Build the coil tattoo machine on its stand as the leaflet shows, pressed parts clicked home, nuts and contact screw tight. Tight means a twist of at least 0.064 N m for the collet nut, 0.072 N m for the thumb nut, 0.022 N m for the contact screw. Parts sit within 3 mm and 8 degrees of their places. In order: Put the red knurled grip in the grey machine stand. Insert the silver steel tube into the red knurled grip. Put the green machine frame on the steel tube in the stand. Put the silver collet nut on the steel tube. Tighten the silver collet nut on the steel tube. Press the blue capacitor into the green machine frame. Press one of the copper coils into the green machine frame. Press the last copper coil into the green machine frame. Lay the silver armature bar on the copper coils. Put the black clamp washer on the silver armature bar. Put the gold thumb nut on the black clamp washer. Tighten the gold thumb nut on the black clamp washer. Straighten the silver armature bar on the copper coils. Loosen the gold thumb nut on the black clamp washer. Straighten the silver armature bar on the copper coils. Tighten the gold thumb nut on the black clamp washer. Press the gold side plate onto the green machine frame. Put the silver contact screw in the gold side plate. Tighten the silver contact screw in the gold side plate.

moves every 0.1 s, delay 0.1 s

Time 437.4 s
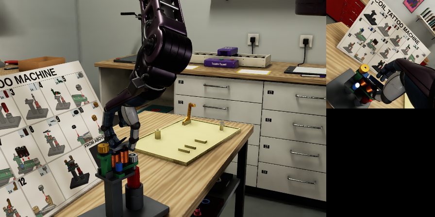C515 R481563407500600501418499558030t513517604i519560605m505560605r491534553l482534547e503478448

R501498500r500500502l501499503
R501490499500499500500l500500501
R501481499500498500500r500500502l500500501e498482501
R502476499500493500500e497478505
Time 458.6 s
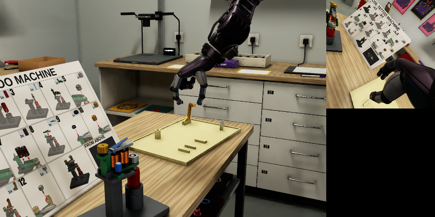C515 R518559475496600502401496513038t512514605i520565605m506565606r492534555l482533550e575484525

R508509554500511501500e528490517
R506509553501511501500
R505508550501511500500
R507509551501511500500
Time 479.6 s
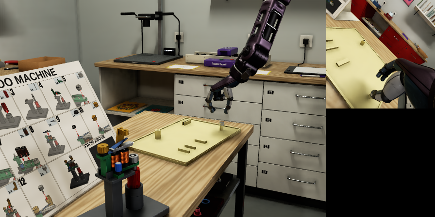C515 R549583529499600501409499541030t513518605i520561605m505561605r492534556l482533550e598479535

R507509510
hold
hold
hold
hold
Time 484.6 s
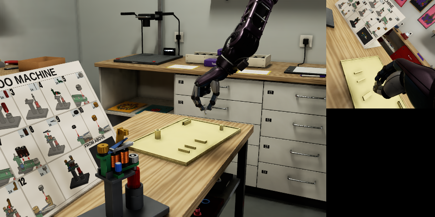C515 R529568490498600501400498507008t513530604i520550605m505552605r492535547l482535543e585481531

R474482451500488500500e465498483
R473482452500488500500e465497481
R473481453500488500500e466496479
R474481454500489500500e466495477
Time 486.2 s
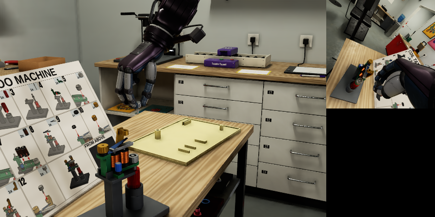C515 R487546413497600501417498445008t513530604i520550605m505552605r492535547l482535543e538471478

R490509477500495501500
R495507489
hold
hold
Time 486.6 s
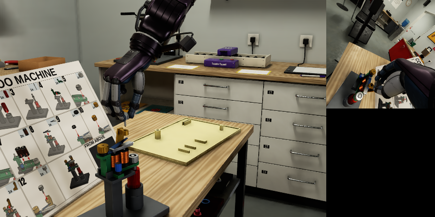C515 R484549407497600501419498441008t513530604i520550605m505552605r492535547l482535543e536473471

hold
hold
hold
R503500500
hold
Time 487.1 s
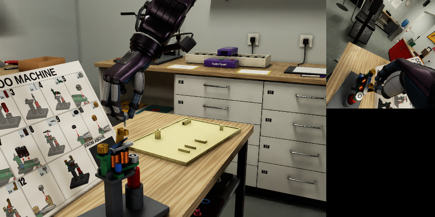C515 R484549407496600501419497441008t513530604i520550605m505552605r492535547l482535543e536473471

hold
hold
R501500497500500503500
R501500495500500506500e500502499
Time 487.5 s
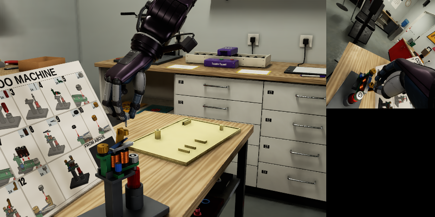C515 R484549407495600501419496441008t513530604i520550605m505552605r492535547l482535543e537474472

R502500495499500505500
hold
hold
R501499499
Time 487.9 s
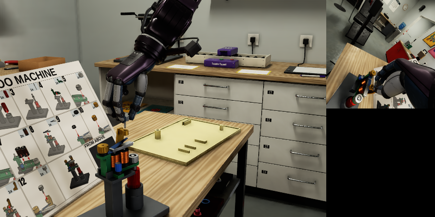C515 R484549406491600500420492441008t513530604i520550605m505552605r492535547l482535543e537474472

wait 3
R502500499
hold
R502501498
R501502498
R500504499
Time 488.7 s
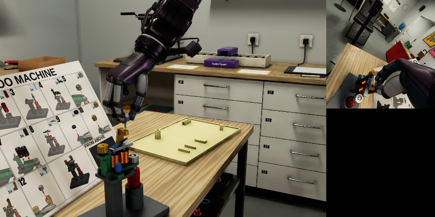C515 R484549406491600500420492441008t513530604i520550605m505552605r492535547l482535543e537475472

R500504499
hold
hold
hold
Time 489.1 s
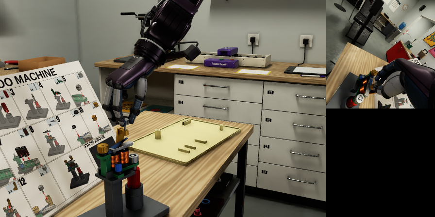C515 R484551406491600500420492441008t513530604i520550605m505552605r492535547l482535543e537476471

R501502499
R501505499
R501506499
R501506498
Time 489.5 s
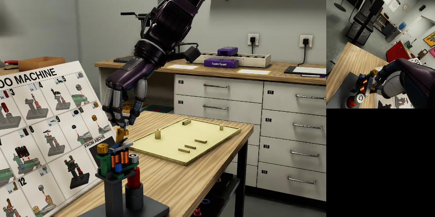C515 R484552406491600500420492441008t513530604i520550605m505552605r492535547l482535543e537477471

R500504498
hold
Rt501511496i499498499r499501500
hold
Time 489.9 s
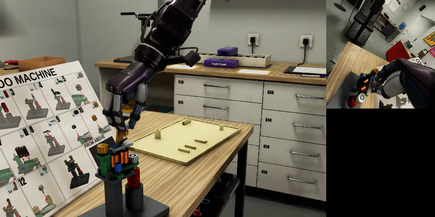C515 R484553406491600500419492441008t513529604i520549605m505551604r492536547l482535543e537478470

hold
R501500498499519500500
R501500498497538500500e501515491
R500500497496548500500t501509497e501516481
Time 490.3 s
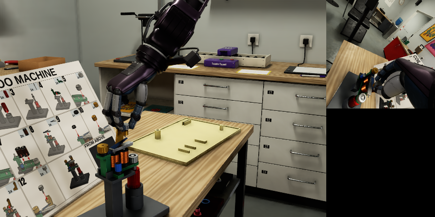C515 R484553406491600500408492462008t513530604i520550605m505552604r491536547l482535543e537481469

R500500497496549501500e501515472
R500499497496549501500e503514466
R501499497497546501500e504512463
R501499498498531500500
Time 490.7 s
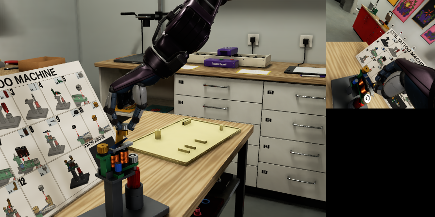C515 R483553406491600500404491528009t513530604i519550605m505552604r491536547l482535543e538486457

hold
hold
hold
R500500499500503496500t500504499i500499500m500497499
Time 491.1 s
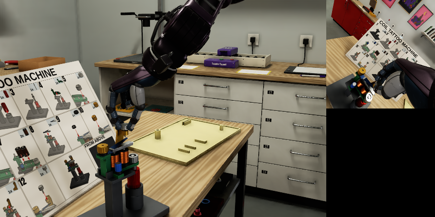C515 R483553406491600501408492539009t513530604i519550605m505552604r491536547l482535543e538487454

R499499499500502492500t499500500i500499500m500499500e499495492
R499496500501483493500t500498500i500502500m500502500e496488513
R500493502501461497500t500496500i500505500m500505500e495485536
R501494504500448499500t501491500i500509500m500509500r500500501l500500501e497486544
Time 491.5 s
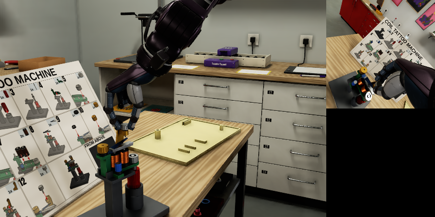C515 R483552405499600501402499517013t512527604i520552605m505554605r491536547l482535543e537484459

R502496503500445500500t500489500i500509500m500507500r501497503l500500503e499488539
R502499501500449500500t500492500r500499504l500499503e500490528
R502499498499455500500t500497500m500501500r500498504l501498505e500492516
R501498498499459500500r500500505l500499503e500493508
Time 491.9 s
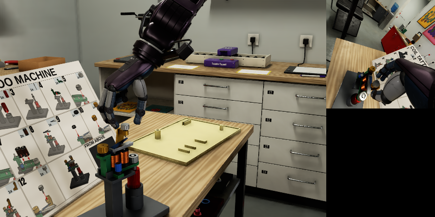C515 R484552406500600501414500449031t512517604i520560605m505561605r491534551l482534546e537479470

R500499499499463500500e501501504
R499499500499466500500l500500501
R500499500500467500500r500500502l501499502
R500500500500464501500e506532489
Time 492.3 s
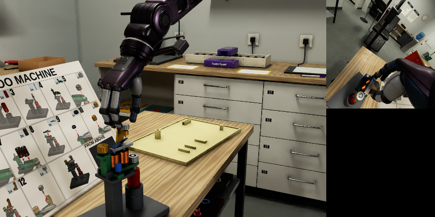C515 R483551407500600500448500415030t512518604i520561605m505561605r492534555l482533549e538483471

R501503499500461501500
R502506499500463500500t500508500i500493500m500493500
R502503498499477500500t500502500i500500501m500500501
Rt501506499i500498500m500498500r500500499l500500499
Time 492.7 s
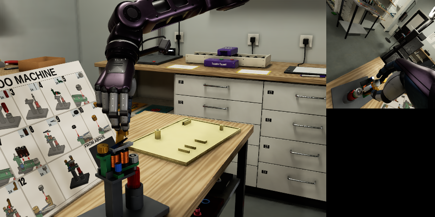C515 R484553407500600499491499400023t512522604i520557605m505557605r492534556l482533550e539491459

R501499500t500503500i500496500m500495500r500500499l500501500
Rm500495500r499500500l500501500
Rt500502501m500495500r500500501l500500501
Rt500503500i500496500m500496500
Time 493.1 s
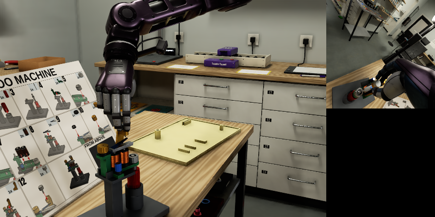C515 R484553407500600499492499400016t513525604i520554605m505554605r491534555l482533550e539491458

Rt500504500i500496500
Rt500503499i500499499r500500499l500500499
Rt501507498i500497499m500497499r500500498l500500498
R501500500501505500500r500500497
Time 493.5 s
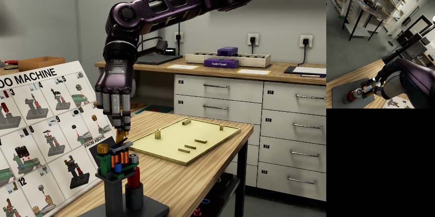C515 R484553407500600499492499400011t513528604i520552605m505551605r492534555l482533550e539491458

R501500500501520500500t500505499l501500498
R501499500501534501500t500505498i499497499r500500498l501500498
R502499499500538501500t500506498i499496499m500498499r500500498
R502500499499537500500t501507498r500500498l500500498
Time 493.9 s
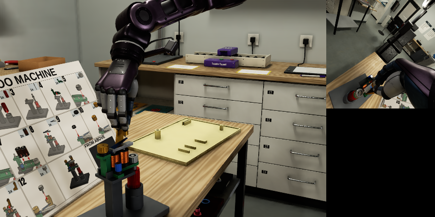C515 R483553407499600501455500411009t513529604i520551605m505550605r492534552l483533547e539488470

R502499498499536500500t501508498i499495499m500497498r500500498l500500498
R502499498499536500500r500500498
R502499498499536500500t501509497i499494498m500496498r500500498l500501498
R501499499499539500500t502510497r500500498
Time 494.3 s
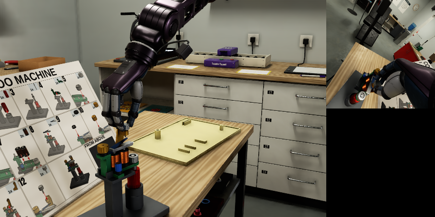C515 R483553407499600500418500443009t512529604i520551605m506550604r492534550l482533545e538484472

R501499499500544500500r500501498l500501498e499506485
R500499499500549501500e499507475
R500499498500551501500e500508467
R501499498500543500500t501505498i499497499m500498499
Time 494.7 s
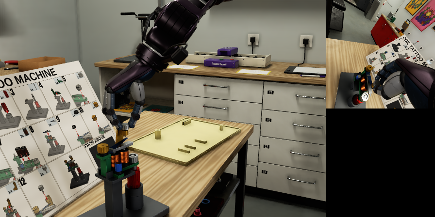C515 R483553407499600500400499503008t513529604i520550605m506549604r492534548l482534543e538486464

R501499498501528500500t500501500i500499500m500499500l500500501
R501498499501502500500t500498500i500502500m500502500r500499501
R501495499501470499500t500497500i500504500m500504500
R502494500500449499500t501492500i500510500m500510500r500500502l500500501e498488536
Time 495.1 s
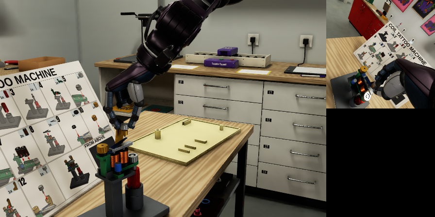C515 R483552406499600501400499508013t512526604i520552605m506551604r492534549l482534544e538487462

R502496500500444500500t501490500m500510500r500500502l500499503e499486533
R502499500500447500500t500493500r500501504e499484522
R502500500500454500500r500500503l500500503e498487511
R500498500499462500500r500500503l500500502e500495506
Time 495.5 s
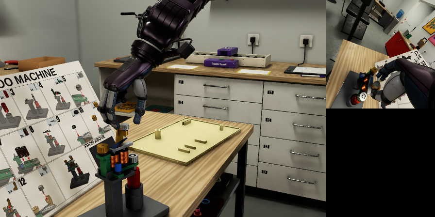C515 R484552406499600501420500440031t513518604i520561605m506561604r492534552l482533547e538481471

R499498500499466500500m500500501r500500503l501500503
R499500500500466500500
R500501499500464500500
R501503499500461500500
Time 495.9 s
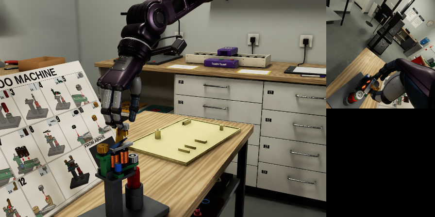C515 R483552407499600500458500409031t512517604i520561605m506561605r492534555l483533550e539487470

R502504498499463500500t500505501i500495501m500494500
R503503497499475500500t500503500i500497500m500498499
Rt501506499m499497499r500500499l500500499
Rt500505500i500493500m500495500r499500500l500499500
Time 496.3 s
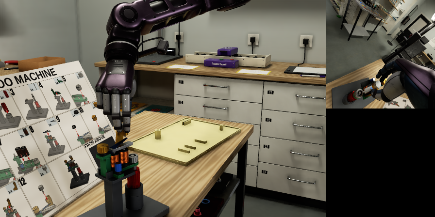C515 R484553406500600499492499400024t513521604i520558605m506558605r492534555l483533550e539491459

R501499501t500503500i500495500m500496500
Rt500502501i500495500m500496501r500500501
Rt500503500i500496499m500496500
Rt500503500i500497500m500496500
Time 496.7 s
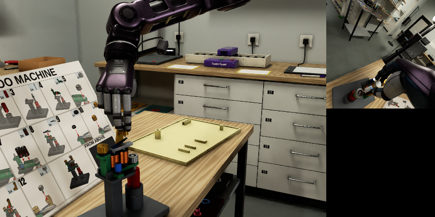C515 R484553407500600499492499400015t513525604i520552605m505553605r492534556l482532550e539491459

Rt500502500m500499500
Rt500505498i499497499m500498498r500500499l500501499
Rt501510497i499495498m499496498r500500497l500500498
Rt501509497l501500498
R501499499500503500500l501500498
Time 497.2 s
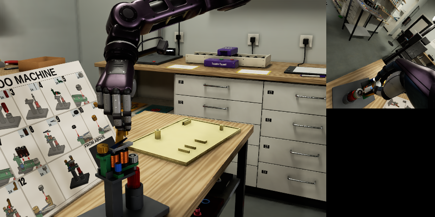C515 R484553407500600499492499400009t513528604i520549605m505551604r492534554l482533549e539491459

R500499500501517500500m500496499r500500498l501500498
R500499500501533501500i499495499r500500498l500500498
R501499500500539501500t500509498r500500498l500500498
R503499498499537500500t500509497r500500498l500500498e496477519
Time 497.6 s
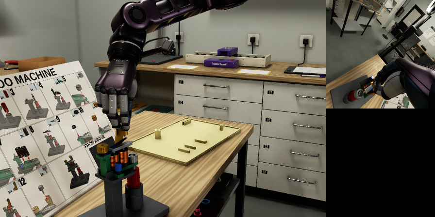C515 R483553407499600501463500407009t513528604i520549605m505550605r492534552l483533546e539488470

R503499498499535499500m500496498r500500498e495478507
R503500498499535499500i499494498r500500498l500501498e497485502
R502499498499536500500
R502499499500538501500
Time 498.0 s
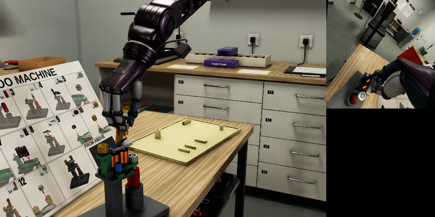C515 R484553407500600500424500435008t512529604i520549605m505550605r492534549l482533544e538482471

R501499498500544501500i499495498r499501499l500501499
R500499498500548500500
R500499498500550500500e500508469
R501499499500544500500e500505468
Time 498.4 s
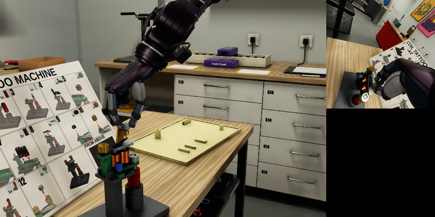C515 R483553406500600500400500491008t512528604i520548605m505550604r491535548l482534543e538485464

R502498499501527501500r500501499l500501499
R502499499501511500500
Ri499496499m500497499
Rt501506499i499498499m500498500r500501499
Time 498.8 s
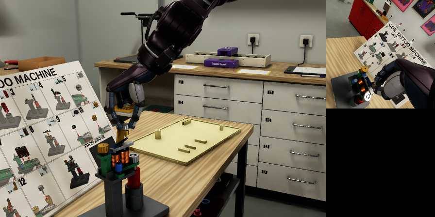C515 R483553406499600501403499524008t512528604i520548605m505550604r491535547l482535542e538486458

Ri499497499m500498499r500501500
Rl500500501
R501499500t501504499i499498499m500498499
R501499500500503500500t500501500i500499500m500499500l500499500
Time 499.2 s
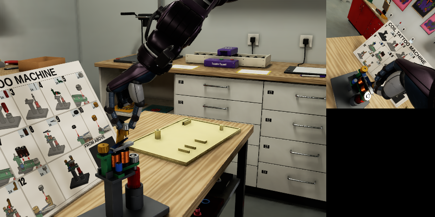C515 R483553406499600501403499524009t512528604i520549605m505550605r492536547l482535543e538486458

R501498500500498500500t500498500i500501500m500502500l500500499
R500496499500475500500t500496500i500503500m500504500
R500494500500452500500t500493500i500508500m500507500r500499500l500500501
R501496501500441500500t500491500i500511500m500509500r500498503l500500503e499486537
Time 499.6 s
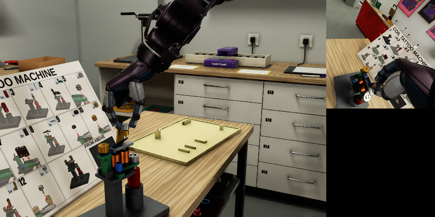C515 R483552406500600501400500493017t512524604i520552605m505554605r492536547l481535542e538485465

R502499501500441500500t500494500r500499503l501498505e499482524
R501499499499451500500t500496500r500499505l501499503e499485511
R500498499499460500500l501498504e500495505
R500499499499465500500r500500503l500499503
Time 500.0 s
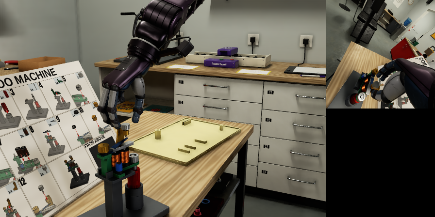C515 R484551407500600501428500430031t512518604i520561605m505561605r492534552l482534547e537480471

R499499499499466501500r500500502l500499502
R500502500500465501500r500500502l500500502
R501504499500463500500e505529476
R502504498500466500500t500508500i500492500m500492500r500499502e504521467
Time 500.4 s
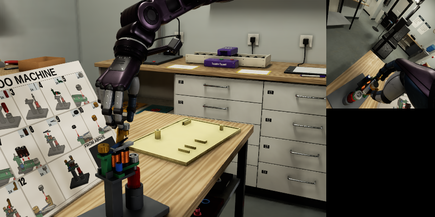C515 R483552407499600500469500405031t512517604i520561605m505561605r492534555l482533550e539489467

R503503498500479500500t501503500i500499500m500499500r500499501
Rt500501500i500499500m500499500
Rt500504500i500495500m500495500
Rt500504500i500495500m500495500
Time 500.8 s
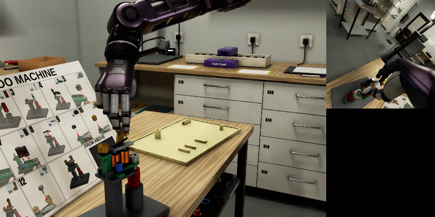C515 R484553407500600499487499401024t512521604i520558605m505558605r492533556l482533550e540491461

R501500500500500500500i500495500
Rt500504500i500496500m500495500
Rt500501500i500499500m500499500
Rt501506498i499497499m500497499r500500499l500500499
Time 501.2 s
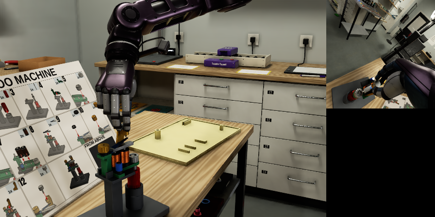C515 R484553407500600499487499401013t513526605i520552605m505552605r492533556l482533550e540491461

Rt501511497i499495498m500496498r500500497l501500498
Rt501512496i499495498m500495498
Rt501510497i499495499l501500498
R501499498500505500500i499494498r500500498l501500498
R501499498501520501500r500500498
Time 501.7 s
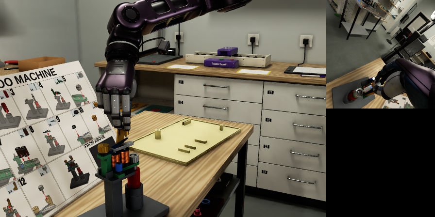C515 R484553407500600499487499401009t513529604i520551605m505549604r492533553l483533548e540491462

R501498499501534501500t500506499i500496499m500499500r500500498l500500498
R502498500499538500500t501506498r500500498l500500498
R502499499499537500500t501508498i499496499r500500498
R502499498499536500500t502509497i499494498m500497498r500500498l500500498
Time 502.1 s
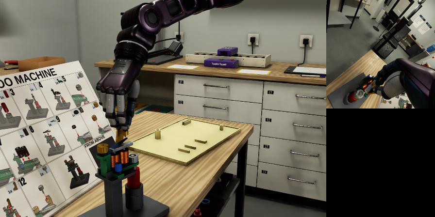C515 R483553407499600500446500416009t512529604i520551605m505550604r492533550l483533546e539487472

R502499498499538500500r500501498
R502499498500540500500t502510497i499493498m500496498l500501499
R501498498500544500500m500496499l500501499
R500498498500547501500r500501499e500508480
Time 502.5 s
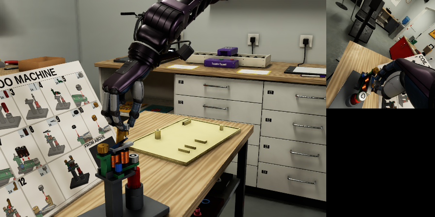C515 R484553407500600501411500455008t512529604i521550605m505549604r492534548l482533544e539486470

R500499499500549501500e500508471
R501499499500550500500t502509497i498495498m500497499e501508464
R501499499500539500500t501504499i499498499m500499499e501506468
R501499498501522500500t500499500i500501500m500501500r500499500
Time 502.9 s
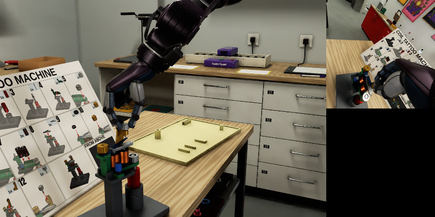C515 R483553406499600500402499519008t512529604i520550605m505549604r492535548l482534543e539489459

R501498499501493500500t500498500i501503500m500503500
R501496500501463500500t500496500i501505500m500505500
R501496501500443499500t501491500i500510500m500510500r500500503l500500501e498488542
R502497501500437499500t501490500m500509500r500499503l500499504e498483535
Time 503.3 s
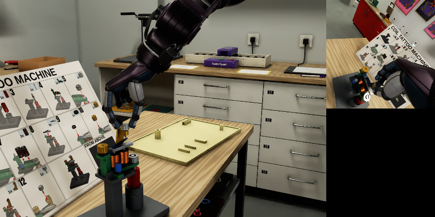C515 R483552406499600501400499497016t512525604i521554605m505553604r492534548l482534543e538487467

R502498500500444500500t501494500m500507501r499501505e498483521
R501498500499455500500r500500504
R500498499499462500500
R499499499499465500500r500500502l500500501
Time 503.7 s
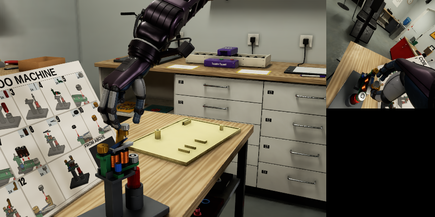C515 R484552406500600501428500431031t513518604i520561605m505561605r492534553l482533547e538482472

R499501499500465500500r500500502l500500501
R500503499500463500500l500500501
R501504499500462500500t500502500i500498500m500498500l500500502
R503503498499472500500t500509500i500491500m500491500
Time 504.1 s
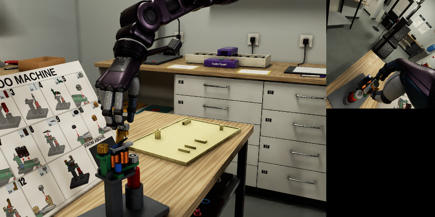C515 R483552407500600500470500405031t513518604i520561605m505561605r492534555l482533548e539490465

Rt500504500i499498500m500498500
R502499500500496501500t500505500i500495500m500495500
R501499501t500503500i500495500m500495500
Ri500496500m500495500
